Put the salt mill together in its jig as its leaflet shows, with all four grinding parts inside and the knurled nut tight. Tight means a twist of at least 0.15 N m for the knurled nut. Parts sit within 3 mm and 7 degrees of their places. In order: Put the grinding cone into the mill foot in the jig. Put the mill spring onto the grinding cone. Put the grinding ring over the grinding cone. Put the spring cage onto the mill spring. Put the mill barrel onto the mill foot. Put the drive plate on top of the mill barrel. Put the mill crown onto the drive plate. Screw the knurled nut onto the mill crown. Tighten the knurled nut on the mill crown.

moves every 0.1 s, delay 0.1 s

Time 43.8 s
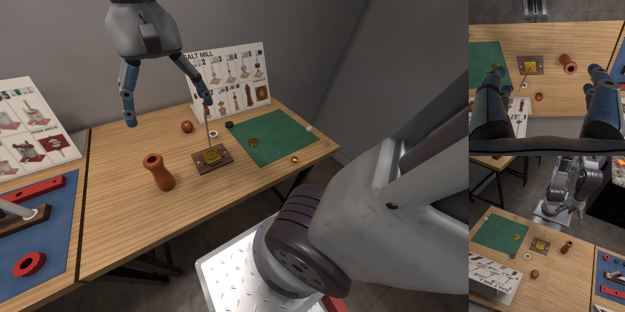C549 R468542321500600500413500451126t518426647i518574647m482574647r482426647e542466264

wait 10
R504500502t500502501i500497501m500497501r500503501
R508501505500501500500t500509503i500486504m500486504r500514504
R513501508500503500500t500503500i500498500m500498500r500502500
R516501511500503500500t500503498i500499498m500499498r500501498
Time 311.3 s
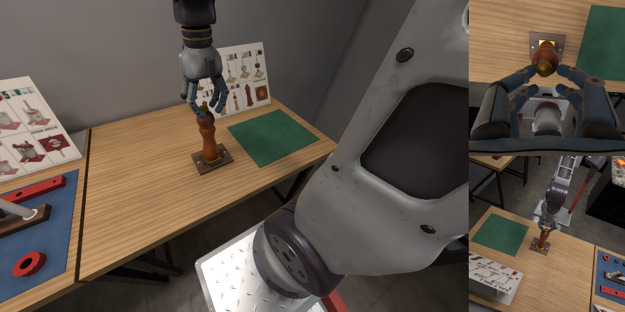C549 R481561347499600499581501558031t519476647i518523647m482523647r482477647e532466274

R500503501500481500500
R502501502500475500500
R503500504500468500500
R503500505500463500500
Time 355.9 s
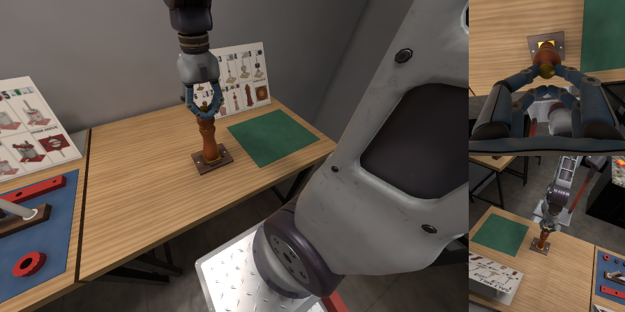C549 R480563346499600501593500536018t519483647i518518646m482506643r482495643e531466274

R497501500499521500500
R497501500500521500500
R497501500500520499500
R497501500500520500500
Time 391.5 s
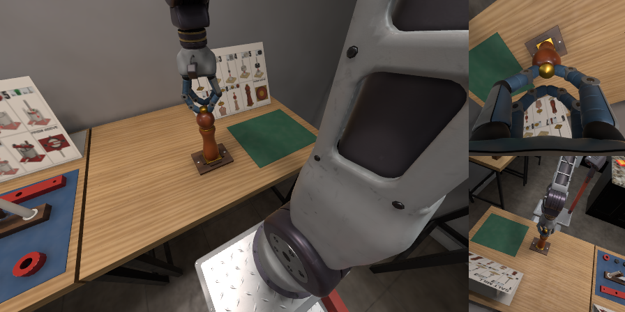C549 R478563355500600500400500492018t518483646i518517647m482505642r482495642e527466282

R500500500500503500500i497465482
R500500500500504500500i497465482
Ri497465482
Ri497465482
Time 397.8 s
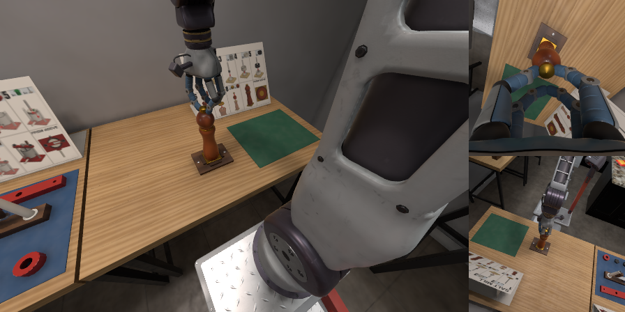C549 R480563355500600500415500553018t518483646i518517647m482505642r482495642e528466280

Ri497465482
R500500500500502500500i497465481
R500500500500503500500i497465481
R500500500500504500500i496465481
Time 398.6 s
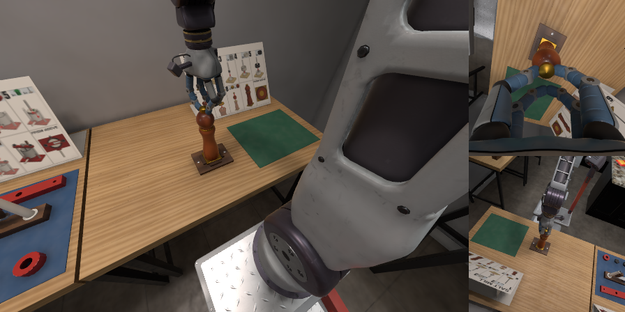C549 R481563355500600500419500559018t518483646i518517647m482505642r482495642e528466280

Ri496465481
R500500500500503500500i496465481
Ri496465481
R500500500500503500500i496465481
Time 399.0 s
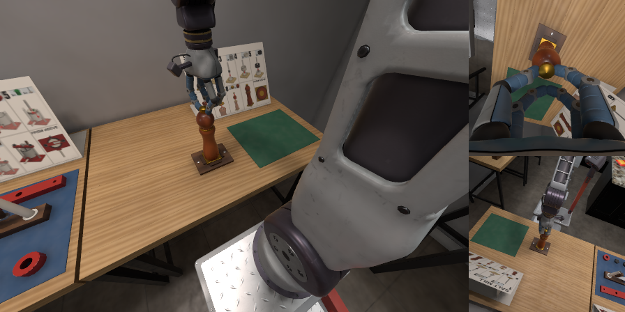C549 R481563354500600500421500561018t518483646i518517647m482505642r482495642e528466280

Ri496465481
R500501500500502500500i496465481
R500501500500502500500i496465481
R500500500500503500500i496465481
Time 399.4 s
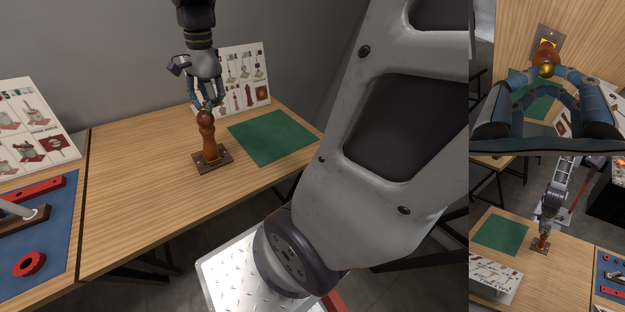C549 R481563354500600500422500562018t518483646i518517647m482505642r482495642e528466280

R500500500500503500500i496465481
R500501500500504500500i496465481
R500501500500505500500i496465481
R500500499500506500500i496465481
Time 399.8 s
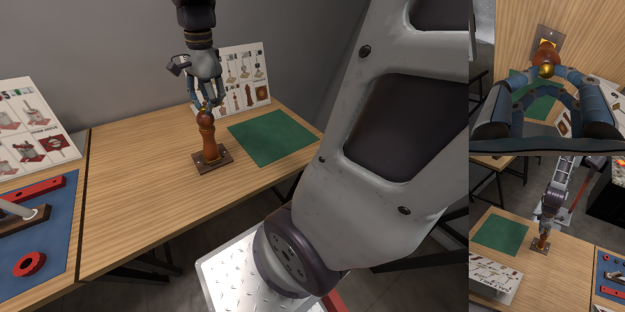C549 R481563354500600500424500565018t518483646i518517647m482505642r482495642e528466280

R500500499500506500500i496465481
R500501499500506500500i496465481
R501501500500506499500i496465481
R501500500500506499500i496465481
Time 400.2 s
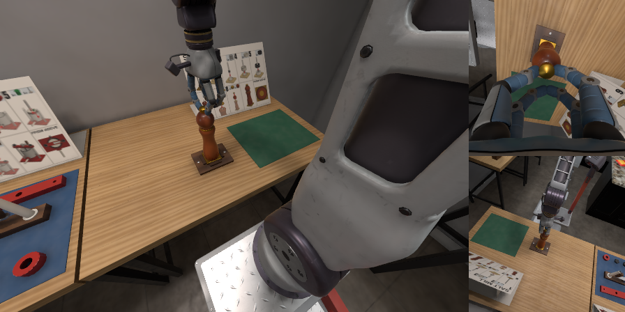C549 R481563354500600500429500570018t518483646i518517647m482505642r482495642e528466279

R500500499500506500500i496465481
R500500499500506500500i496465481
R500500499500506500500i496465481
R500501500500506500500i496465481
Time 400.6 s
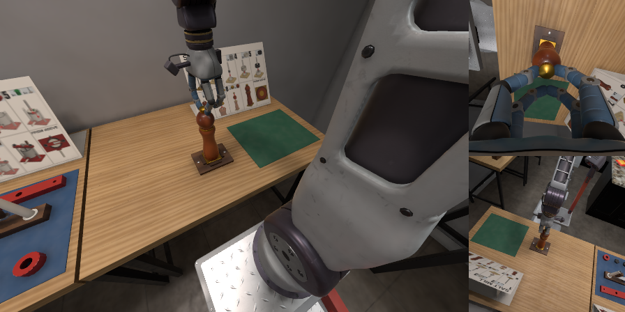C549 R481563354500600500433500575018t518483646i518517647m482505642r482495642e529466279

R500500500500505500500i496465481
Ri496465481
R500500500500502500500i496465481
Ri496465481
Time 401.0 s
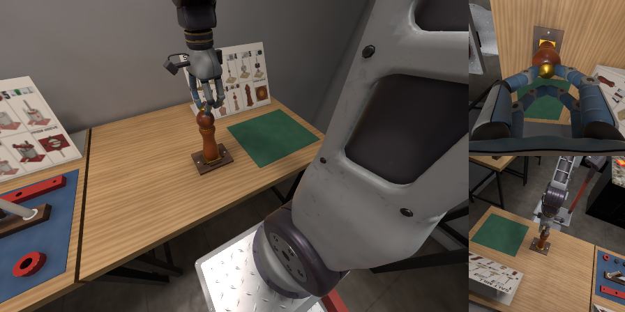C549 R482563354500600500438500578018t518483646i518517647m482505642r482495642e529466279

Ri496465481
Ri496465481
Ri495465481
Ri495465481
Ri495465481
Ri495465481
Ri495465481
Ri495465481
Rt501514494i497481492m500489494r500512494
Rt500499500i500499500m500499500r500501500
Ri500501500m500501500r500499500
hold
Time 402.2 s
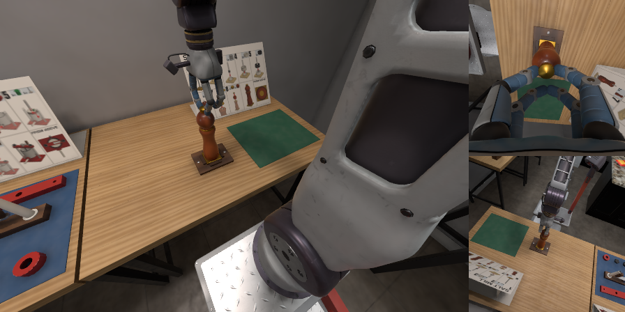C549 R482563354500600500438500579021t518481647i518518647m482506643r482494643e529466279

Rt500501500i500501500
Rt500500499m500500499r500499500
Rt500496499i500505499m500505500r500495500
Rt500491499i500507499m500514502r500486502
Rt501488500i500510500m500519504r500482503
Ri500508500m500517503r500483502
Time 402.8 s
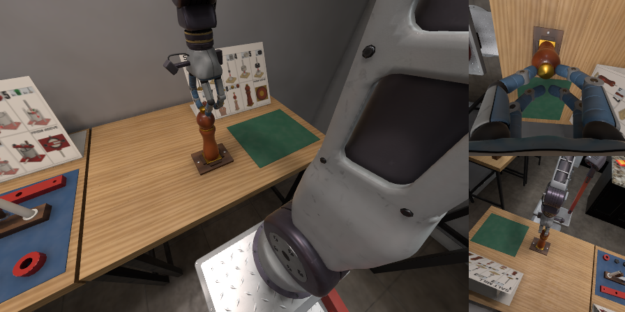C549 R482563354500600500439500579034t518474646i518524646m482516644r482484644e529466279

Rt500497501m500511502r500489502
Rm500506501r500494501
Rt500499500i500503500m500505500r500495500
R500498500m500504500r500496500
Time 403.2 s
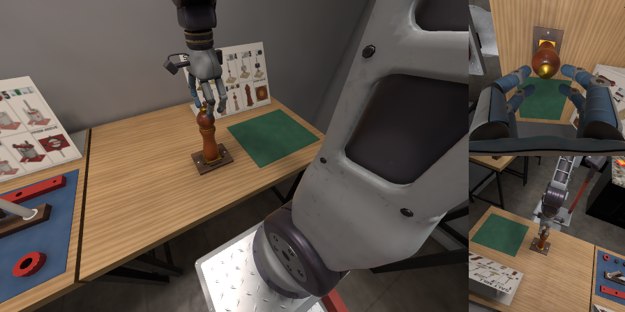C549 R482563354500600500439500579046t518468647i518530646m482529647r482471646e529466279

R500496500t500498500i500503500m500504500r500496500
R500493500t500497500i500504500m500504500r500496500
R500490500
R500486500t500496500i500504500m500504500r500496500
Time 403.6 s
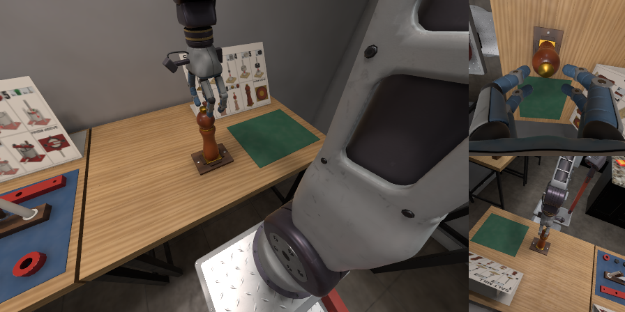C549 R482562354500600500439500579052t518466647i518534646m482534647r482466646e529466279

R500483500
R500481500t500496500i500504500m500505500r500496500
R500479500t500498500m500503500
R500477500t500496500i500505500m500505500r500495500
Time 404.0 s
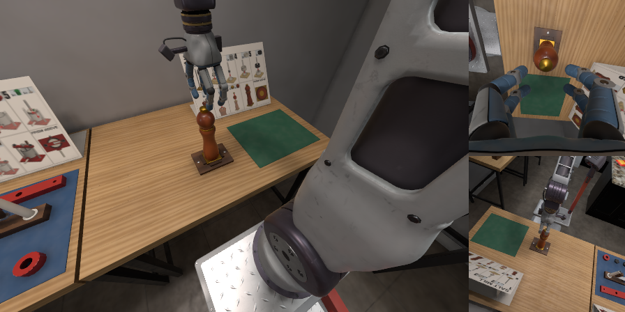C549 R482554354500600500439500579061t518461647i518538646m482539647r482462646e530466276

R500477500t500498500i500503500m500503500r500497500
R500477500t500495500i500505500m500505500r500495500
R500478500t500498500i500503500m500502500r500498500
R500478500t500495500i500505500m500505500r500495500
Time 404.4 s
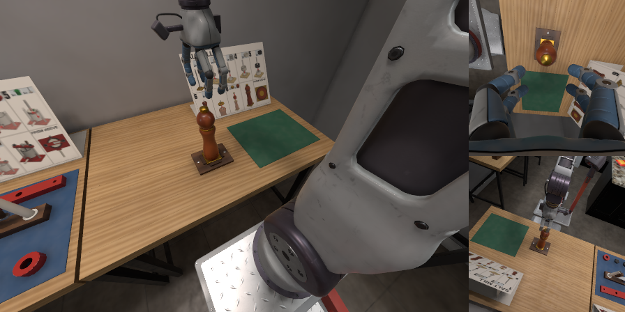C549 R482546354500600500439500579068t518458647i518542646m482542647r482458646e531466275

R500480500t500498500i500502500m500502500r500498500
R500482500t500495500i500505500m500505500r500495500
R500485500t500498500i500502500m500502500r500498500
R500488500t500495500i500505500m500505500r500495500
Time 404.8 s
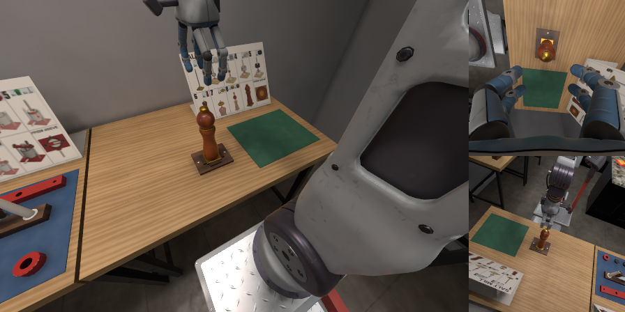C549 R482538354500600500439500579076t518454647i518546646m482546647r482454646e532466274

R500491500t500498500i500502500m500502500r500498500
R500494500t500495500i500505500m500505500r500495500
R500496500t500496500i500505500m500505500r500495500
hold
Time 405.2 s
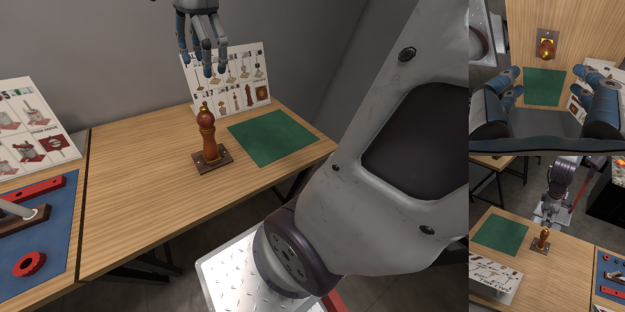C549 R482534353500600500439500579085t518449647i518550646m482550647r482450646e532466274

hold
hold
hold
hold
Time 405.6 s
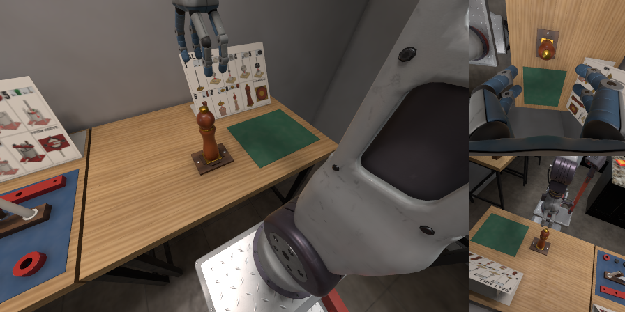C549 R482533353500600500439500579092t518446647i518554646m482554647r482446647e532466274

hold
hold
hold
hold
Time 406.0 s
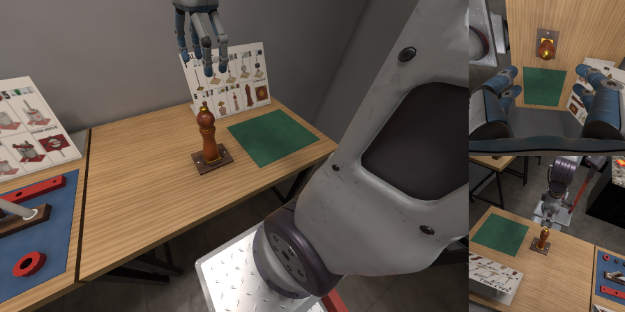C549 R482533353500600500439500579092t518446647i518554646m482554647r482446647e532466274

done
